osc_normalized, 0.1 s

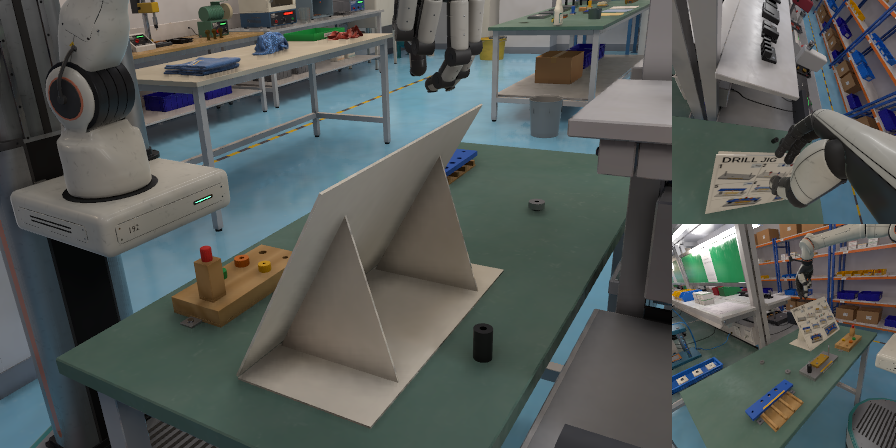R 676 106 333, -24 9 -97, 86 -45 -25, 32, tips 21 40 177, 34 93 178, 9 93 177, -14 57 93, -30 55 84. Base. Camera 1080 -646 465, -57 73 -37, 81 59 -7

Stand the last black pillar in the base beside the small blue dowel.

[0.114, -0.099, -0.021, 0.006, 0.018, -0.004, 0.54, 0.000, 0.000, 0.000, 0.000, 0.000, 0.000, 0.000, 0.000, 0.000, 0.000, 0.000, 0.000, 0.000, 0.000, 0.000, 0.000, 0.000, 0.000]
